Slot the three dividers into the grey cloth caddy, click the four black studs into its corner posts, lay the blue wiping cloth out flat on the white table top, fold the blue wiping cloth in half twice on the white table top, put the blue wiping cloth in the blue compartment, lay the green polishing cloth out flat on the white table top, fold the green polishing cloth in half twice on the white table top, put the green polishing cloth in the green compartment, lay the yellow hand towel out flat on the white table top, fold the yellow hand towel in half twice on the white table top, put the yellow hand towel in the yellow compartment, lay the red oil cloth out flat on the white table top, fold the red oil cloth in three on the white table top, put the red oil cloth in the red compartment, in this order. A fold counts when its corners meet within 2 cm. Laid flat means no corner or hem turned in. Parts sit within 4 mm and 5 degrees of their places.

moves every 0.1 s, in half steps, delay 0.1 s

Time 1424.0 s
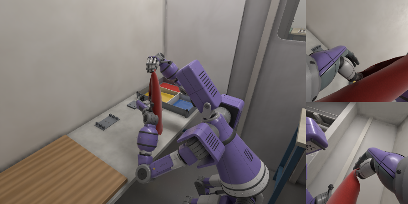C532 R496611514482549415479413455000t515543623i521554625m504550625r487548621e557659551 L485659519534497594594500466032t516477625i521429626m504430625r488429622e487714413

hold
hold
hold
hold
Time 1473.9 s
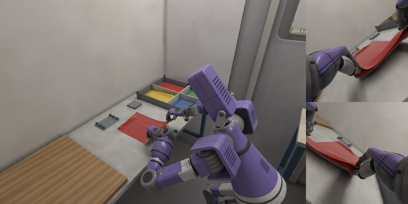C532 R525723540463591519419459541000t516543623i521555625m504549625r487548621e633683550 L492723496471591530562542434000t513459625i520450625m504449626r487453621e495708396

L502502498
R500498500
hold
hold
R502504498 L504504499
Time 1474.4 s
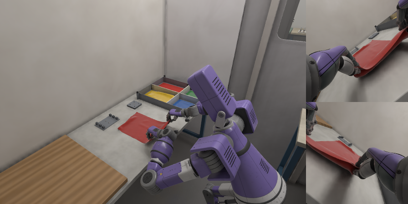C532 R526725540463591518418459541000t516543623i521555625m504549625r487548621e634685549 L492724496472591530562541433000t513459625i520450625m504449626r487453621e495709396

R503508495500500498500e501510496 L507506496498500498500
R508512492499500496500 L510508492497500497500
R512514491499500496500 L514512489497500497500
R516516490497500497500e509514496 L516516488497500497500
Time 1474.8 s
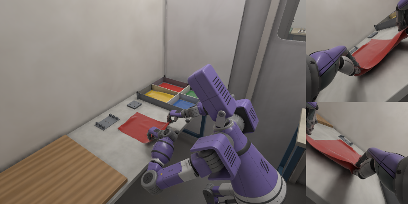C532 R527727538465592518418461541000t516543623i521555625m504549625r487548621e634686549 L494726494474592529563539433000t513459625i520450625m504449626r487453621e495709395

R518516490497500497500 L516516488495500497500
R518514490499500494500e511512493 L518516488495500497500
R514510491499500494500 L518514490
R514512489497500497500 L514512491497500497500
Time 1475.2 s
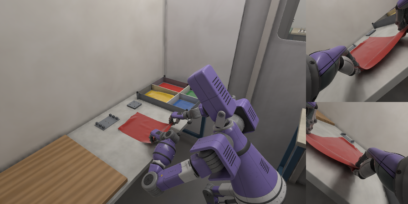C532 R531730536468593516416464542000t516543623i521555625m504549625r487548621e637689548 L498729492475593526564536432000t513459625i520450625m504449626r487453621e496711394

R514512489497500497500 L512512491495500495500
R514510491497500495500 L512508491
R512506491 L515506493497500497500
R512504491499500496500 L512506491495500497500
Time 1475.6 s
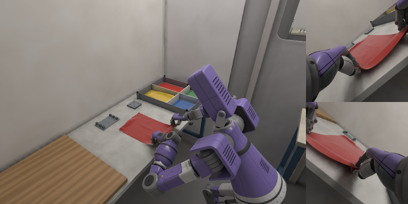C532 R534732534471595514415468543000t516543623i521555625m504549625r487548621e638689547 L501731490478594524565533431000t513459625i520450625m504449626r487453621e497712393

R514504491499500494500 L510506492495500497500
R512504491 L510506492497500497500
R510504490497500497500 L513506493497500497500
R508506490497500497500 L509506494
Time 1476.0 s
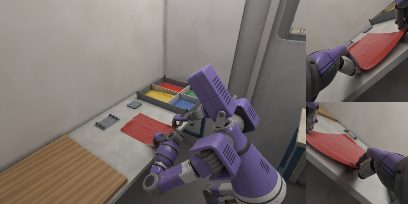C532 R537733532474596514415470543000t516543623i521555625m504549625r487548621e639689547 L504733488480596522565529430000t513459625i520450625m504449626r487453621e498713393

R507504494 L507504496498500498500
R503502497500500498500
hold
hold
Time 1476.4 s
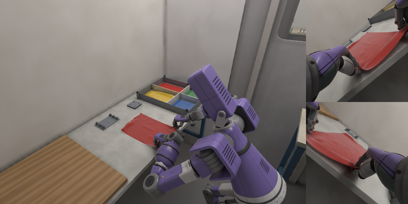C532 R538734531476596512414473543000t516543623i521555625m504549625r487548621e640688547 L505733487481596520566528430000t513459625i520450626m504449626r487453621e498713393

hold
R493490506501500504500 L493488504500500502500
R486476509503500505500 L486476509503500503500
R479462517504500507500 L479462515507500505500e488482509
R472452521504500509500 L473454518508500508500
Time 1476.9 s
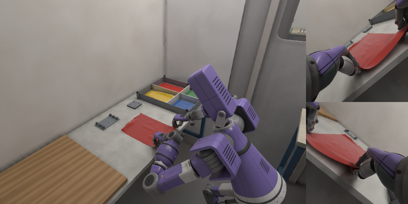C532 R536731532474595514415470543000t516543623i521555625m504549625r487548621e639688547 L504731488480596521565529430000t513459625i520450626m504449626r487453621e497712394

R468446523505500511500 L466446520508500508500
R466446522507500511500 L464444522510500508500
R465444526507500513500 L461442525510500508500
R461440529507500513500 L457440528510500510500e485470514
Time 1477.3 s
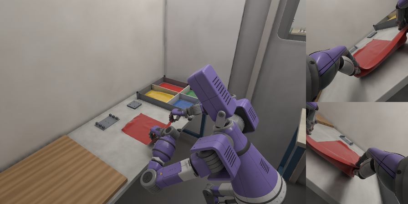C532 R530720536467593517417462542000t516543623i521555625m504549625r487548621e636687548 L497720492474593528563538432000t513459625i520450625m504449626r487453621e494708397

R459436530507500513500 L458438530510500510500
R458432530507500515500 L456436530511500512500
R458434532507500515500 L456434532513500511500
R458438532507500513500 L458436532512500510500
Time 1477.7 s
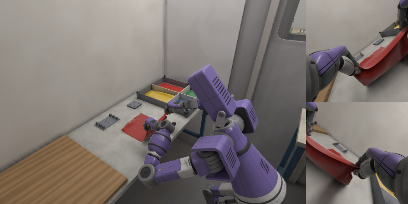C532 R520706543457588522422452539000t516543623i521555625m504549625r487548621e631685550 L487706499467588534560547436000t513459625i520450625m504449626r487453621e491702400

R456436532507500515500e469488507 L456434532513500511500e488470519
R456436532507500515500 L454432535513500511500
R458432532507500515500 L454434533513500511500
R458430532507502515500 L454436533513500511500
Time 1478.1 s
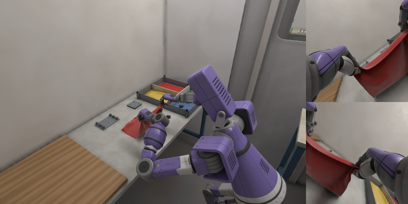C532 R510692550449582526427443537000t516543623i521555625m504549625r487548621e624683551 L477691507461582542556557440000t513459625i520450625m504449626r487453621e489696405

R458434530507504513500 L458438530510500510500
R457436528507506511500 L461438529508500508500e495468522
R457438528507508511500 L461436527508500508500
R458440530506508509500 L461436525508500507500
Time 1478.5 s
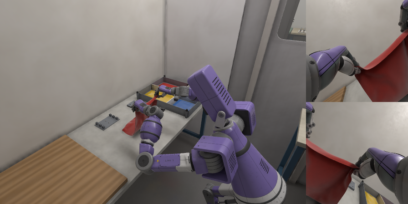C532 R501677557442576531433434535000t516543623i521555625m504549625r487548621e615681551 L467677514455576548552565445000t513459625i520450625m504449626r487453621e488690410

R459444530506510509500 L461442525508500507500
R458440530506510509500 L459440528510500508500
R459442528506510509500 L459442526508500507500
R461442525506510509500 L461442525508500507500e501462524
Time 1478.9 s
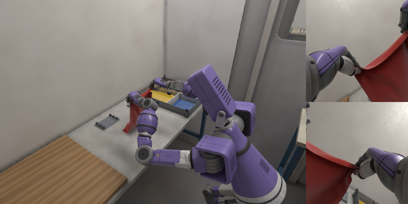C532 R491664564440570538440429537000t516543623i521555625m504549625r487548621e603677550 L458663520451570552548571449000t513459625i520451625m504450626r487453621e488683416

R462440523506510509500 L461438527508500508500
R466442520506510509500 L463440527508500507500
R464442524506510509500 L462442525508500507500
R461436529506510509500 L461440525508500508500
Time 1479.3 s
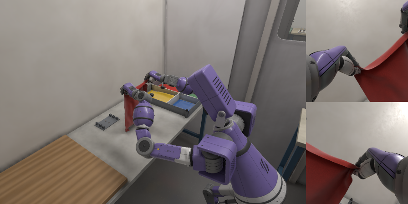C532 R483651570439565545447424538000t516543623i521555625m504549625r487548621e593672548 L449650526448566555545576452000t513459625i520451625m504450626r487453621e489675422

R458438530506510509500 L459442526508500508500
R454446533506508509500e449454474 L457446528508500507500
R454460533503506505500 L459460530505500505500
R456470532503504503500 L460472531
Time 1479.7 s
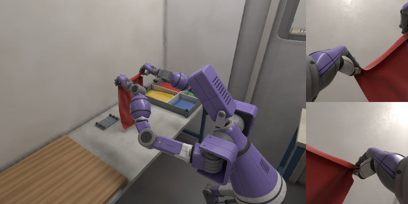C532 R473638577439560552454420538000t516543623i521555625m504549625r487548621e581664542 L440637532445560559541580456000t513459625i520451625m504450626r487453621e491666430

R456482530 L456482532
R457492528 L456488532
R466496524 L465494526
R478496519 L475496518502498502500
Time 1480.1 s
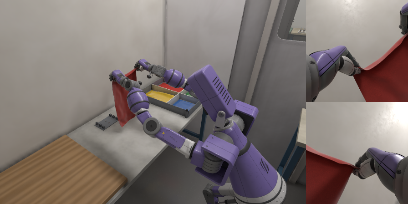C532 R464633583439558554456419538000t516543623i521555625m504549625r487548621e571657535 L431633539445559559540581457000t513460625i520451625m504450626r487453621e499656440

R490496510 L487498507
R497498503 L497500503
hold
hold
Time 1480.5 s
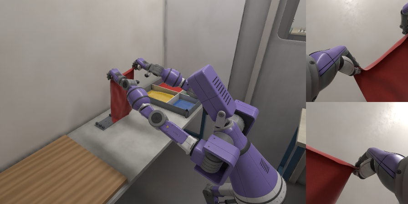C532 R461632586439558554456419538000t516543623i521555625m504549625r487548621e567654531 L427632541444558559540581458000t513460625i520451625m504450626r487453621e504651446

L500500500
hold
B502500500
B511500500
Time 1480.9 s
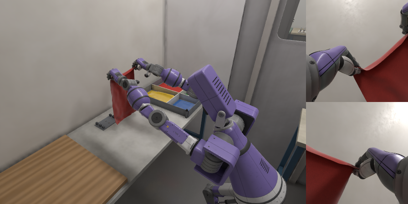C532 R461632586439558554456419538000t516543623i521555625m504549625r487548621e567654531 L427632541444558559540581458000t513460625i520451625m504450626r487453621e504651446

B523500500
B531500500
B528500500
B514500500
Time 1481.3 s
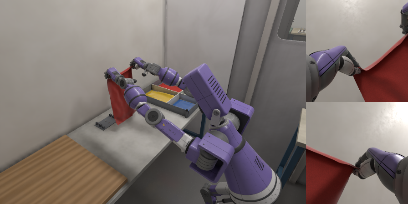C532 R454632591439558554456419538000t516543623i521555625m504549625r487548621e560654536 L421632546444558559540582458000t513460625i520451625m504450626r487453621e497651451

hold
hold
hold
hold
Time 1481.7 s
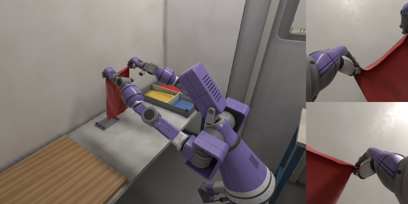C532 R452632592439558554456418538000t516543623i521555625m504549625r487548621e557654538 L418632548444558559539582458000t513460625i520451625m504450626r487453621e495651453

hold
hold
hold
hold
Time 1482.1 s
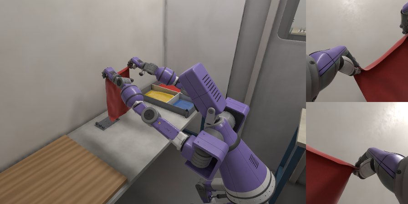C532 R451632593439558554456419538000t516543623i521555625m504549625r487548621e558654538 L418632548444558559540581458000t513460625i520451625m504450626r487453621e495651453

hold
hold
hold
hold
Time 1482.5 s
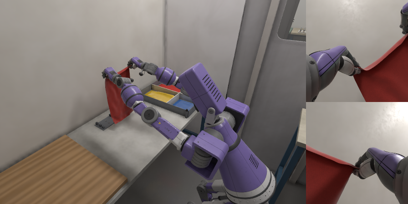C532 R451632593439558554456419538000t516543623i521555625m504549625r487548621e558654538 L418632548444558559540581458000t513460625i520451625m504450626r487453621e495651453

hold
hold
hold
hold
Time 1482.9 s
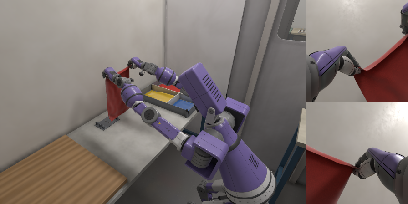C532 R451632593439558554456419538000t516543623i521555625m504549625r487548621e558654538 L418632548444558559540581458000t513460625i520451625m504450626r487453621e495651453

hold
hold
hold
hold
